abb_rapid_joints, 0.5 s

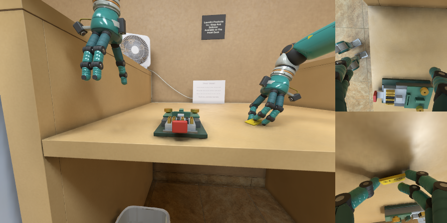R joints 114 99 -104 78 -41 72 12, 512 -448 879, 9 48 -87, -93 35 10, 35, tips 0 -27 145, 12 31 147, -12 19 145. L joints 149 34 -111 67 -48 82 27, 561 -4 1001, 0 0 -100, 90 -43 0, 126, tips 0 75 145, 12 -74 147, -12 -74 147. Torso joints 380. Head -18 8. Camera 183 -29 963, 94 -31 -14, -31 -95 0
T_ROB_R: MoveAbsJ [114.3,99.3,-104.0,78.3,-40.6,71.8,12.0], vmax, fine, tool0;
T_ROB_R: g_MoveTo 34.7;
T_ROB_R: Set_thumb [0.0,-27.2,145.5];
T_ROB_R: Set_index [11.5,30.6,147.0];
T_ROB_R: Set_middle [-11.5,18.6,144.6];
T_ROB_L: MoveAbsJ [148.7,34.3,-110.8,66.8,-47.8,81.7,27.0], vmax, fine, tool0;
T_ROB_L: g_MoveTo 126.1;
T_ROB_L: Set_thumb [0.0,75.1,145.4];
T_ROB_L: Set_index [11.5,-74.1,146.5];
T_ROB_L: Set_middle [-11.5,-74.1,146.5];
Set_torso [380.0];
Set_head [-18.3,8.1];

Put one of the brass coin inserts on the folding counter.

T_ROB_R: MoveAbsJ [114.3,99.3,-104.0,78.3,-40.6,71.7,12.1], vmax, fine, tool0;
T_ROB_R: g_MoveTo 45.4;
T_ROB_R: Set_thumb [0.0,-32.4,145.5];
T_ROB_R: Set_index [11.5,31.7,146.4];
T_ROB_R: Set_middle [-11.5,29.1,145.7];
